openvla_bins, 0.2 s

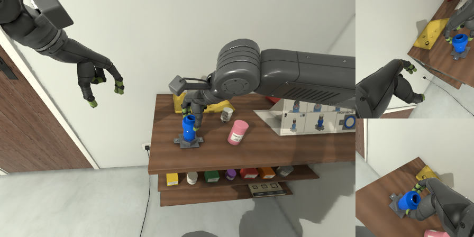R 46 9 399, -3 78 62, -33 -60 73, 50, tips 15 14 124, 24 79 125, 6 79 125, -10 42 56, -22 42 51. L -198 -64 331, -4 79 62, -38 56 -74, 70, tips 15 -5 125, 24 -89 126, 6 -90 125, -10 -40 66, -21 -39 59. Base. Head -8 22. Camera 1194, 4 -79 -62

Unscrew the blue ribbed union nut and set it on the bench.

128 128 127 129 105 110 93 128 128 128 128 128 128 128 128 128 128 128 128 128 128 128 128 128 128 128 128 128 186 128 128 128 128 128 128 128 128 128 128 128 128 128 128 128 128 128 128 128 128
